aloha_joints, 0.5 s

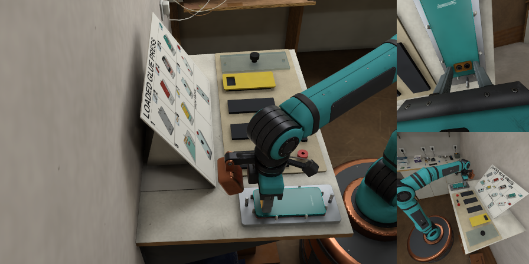R joints -49 -2 99 0 83 31, 436 436 42, 0 0 -100, -32 95 0, 46. Camera 380 974 832, 25 -64 -73, -95 -31 -5
[-0.862, -0.040, 1.725, -0.004, 1.450, 0.538, 0.42]

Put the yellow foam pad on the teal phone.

[-0.736, -0.101, 1.731, -0.003, 1.507, 0.389, 0.58]
